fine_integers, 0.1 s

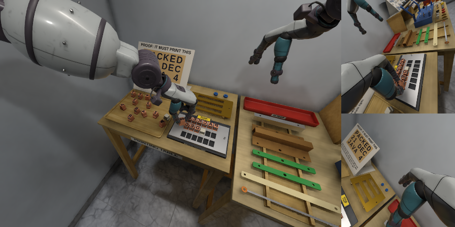R 685 -369 257, 0 0 -100, 100 0 0, 119, tips 21 -14 152, 30 130 154, 6 130 154. L 602 -69 89, -1 0 -100, -28 96 1, 5, tips 22 -40 153, 24 -75 155, 9 -56 78. Base. Head -3 46. Camera 243 -4 490, 70 -3 -72, -5 -100 0
68451,-36904,25683,22217,22209,-10,11900,2128,-1353,15192,2995,12960,15360,574,13023,15450,60185,-6854,8937,4417,-31001,-65,506,2240,-4021,15306,2375,-7505,15465,889,-5628,7825,0,0,0,-496,8000

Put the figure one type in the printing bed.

68458,-36894,25726,22211,22210,6,11900,2126,-1344,15195,2996,12954,15362,572,13017,15452,59541,-8668,8849,6647,-30603,-66,0,2374,-5319,14918,2574,-6202,15064,888,-5630,7814,-3,6,1,-498,7999
